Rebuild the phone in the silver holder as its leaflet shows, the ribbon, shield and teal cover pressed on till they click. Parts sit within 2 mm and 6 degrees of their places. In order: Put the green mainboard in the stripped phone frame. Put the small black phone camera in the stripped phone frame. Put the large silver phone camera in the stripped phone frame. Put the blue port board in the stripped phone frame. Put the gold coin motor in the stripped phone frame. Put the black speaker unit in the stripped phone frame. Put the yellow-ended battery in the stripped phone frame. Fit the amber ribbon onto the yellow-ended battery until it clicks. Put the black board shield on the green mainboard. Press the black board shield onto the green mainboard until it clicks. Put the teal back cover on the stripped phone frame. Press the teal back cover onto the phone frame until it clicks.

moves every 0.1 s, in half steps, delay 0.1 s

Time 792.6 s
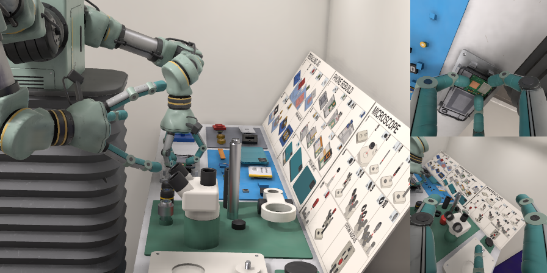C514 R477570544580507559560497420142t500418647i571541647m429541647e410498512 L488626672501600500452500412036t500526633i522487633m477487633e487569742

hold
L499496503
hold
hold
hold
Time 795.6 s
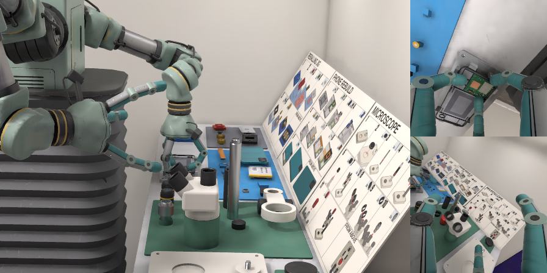C514 R477570544580507559560497420142t500418647i571541647m429541647e410498512 L488631672500600499452499412045t500531632i527484633m474485633e485572743

L500496504482500510500
L500496504479500512500
L500494504477500513500
L500496504481500511500
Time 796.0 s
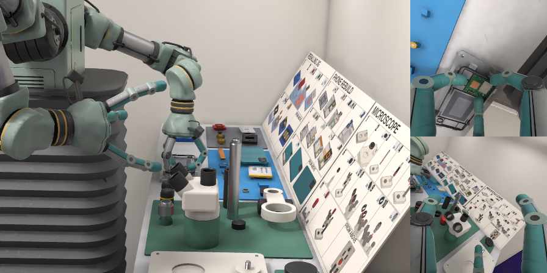C514 R477570544580507559560497420142t500418647i571541647m429541647e410498512 L488630672494599488452487413045t500531632i526485633m474485633e481574748

L499496503
hold
hold
hold
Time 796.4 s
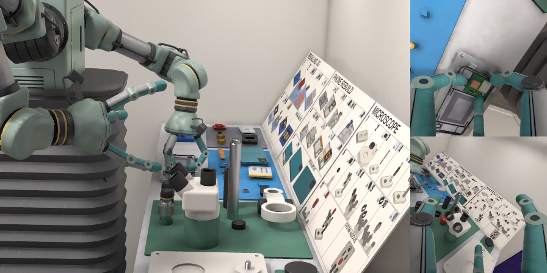C514 R477570544580507559560497420142t500418647i571541647m429541647e410498512 L488630672491598483453481414045t500531632i526485633m474485633e479575751

L505484502502508499500t500498500i496502500m504502500
L515472503503518496500t500490500i490506500m510505500
L531468506504530495500t500489500
L542472506504540495500t500495500i495503500m505503500
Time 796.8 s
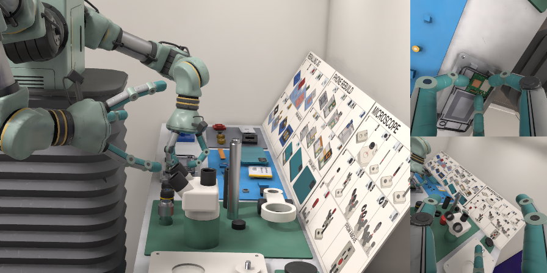C514 R477570544580507559560497420142t500418647i571541647m429541647e410498512 L491627672491599486444483419026t500521633i518489633m482489633e481572750

L552480508506546494500t500498500i497502500m503502500
L557488508506548494500t500499500
L558492509506548494500t500501500e527468474
L559496508506546494500t500498498i495503497m505503497e525468475
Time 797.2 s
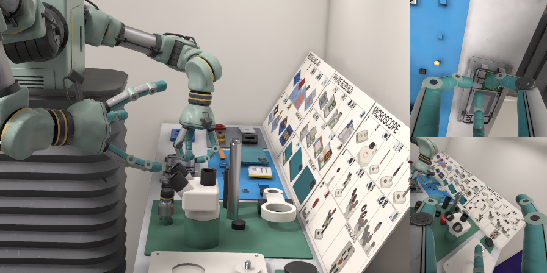C514 R477570544580507559560497420142t500418647i571541647m429541647e410498512 L499625674490599491426487434023t500521633i517490633m484490633e486565747

L558496509505546493500t500498500i500500499m500500499e523468476
L559496508504546491500e523464476
L557498508504548491500i502499501m498499501e520470478
L557498508504548491500
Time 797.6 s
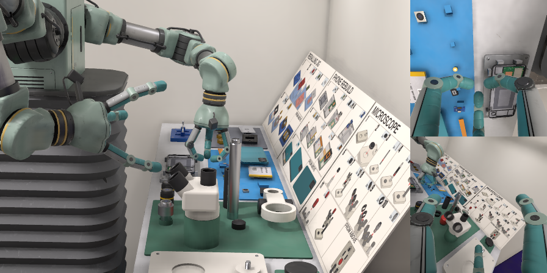C514 R477570544580507559560497420142t500418647i571541647m429541647e410498512 L509625675493600496411491454021t500519632i516491632m484491632e490560743

L558498509502548492500
L558498509502548492500
L558502509502548492500
L555506509502546492500
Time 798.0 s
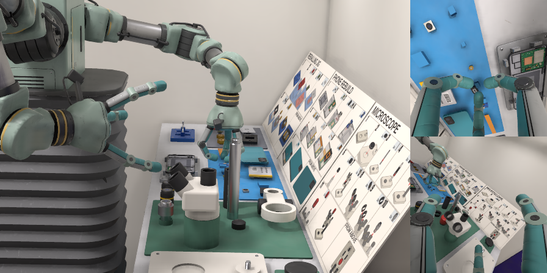C514 R477570544580507559560497420142t500418647i571541647m429541647e410498512 L519626677496600499402496483021t500519633i516491632m484491632e492556740

L545514507501538493500
L531518506499528494500
L516516505500516496500
hold
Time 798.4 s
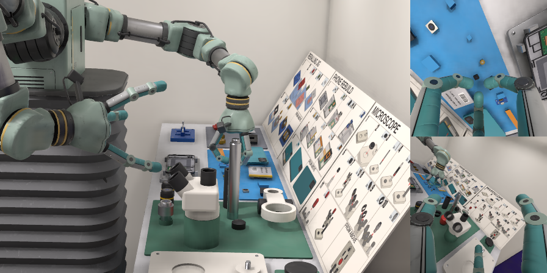C514 R477570544580507559560497420142t500418647i571541647m429541647e410498512 L525628677499600500400499497021t500519633i516491632m484491632e493555739

hold
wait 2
L498504501500504500500
L500510500500506500500
L500520500
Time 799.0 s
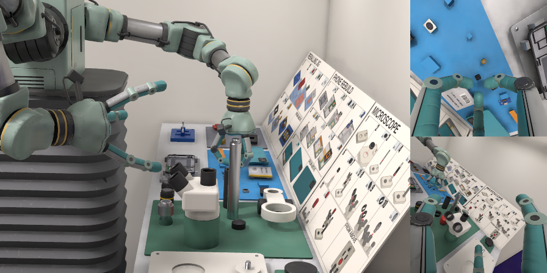C514 R477570544580507559560497420142t500418647i571541647m429541647e410498512 L525629677500600500400500499021t500519633i516491632m484491632e493555738

L501526502
L499528503499502498500
L498524501
L498518501
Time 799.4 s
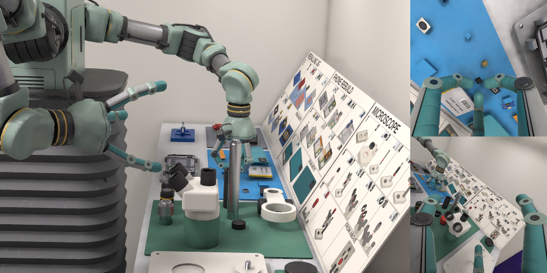C514 R477570544580507559560497420142t500418647i571541647m429541647e410498512 L525633677500600500400500501021t500519633i516491632m484491632e493558737

L498512501
hold
hold
hold
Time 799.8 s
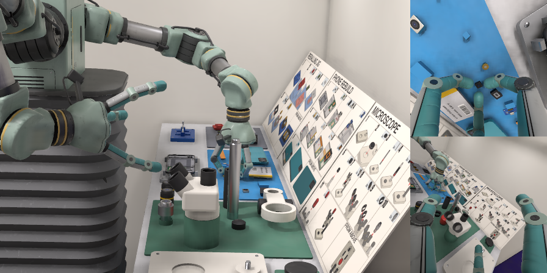C514 R477570544580507559560497420142t500418647i571541647m429541647e410498512 L525635677500600500400500501021t500519633i516491632m484491632e493559737

Lt500496500i497502500m503502500
Lt500495500i496502500m504502500
Lt500495500i496502500m504502500
Lt500496500i496502500m504502500
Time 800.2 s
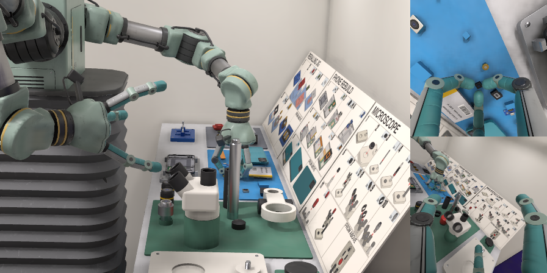C514 R477570544580507559560497420142t500418647i571541647m429541647e410498512 L525636677500600500400500501014t500514633i513492632m487492632e493559737

Lt500496500i496502500m504502500
Lt500496500i496502500m504503500
Lt500498500i498501500m502501500
Lt500498498i497502497m503502497
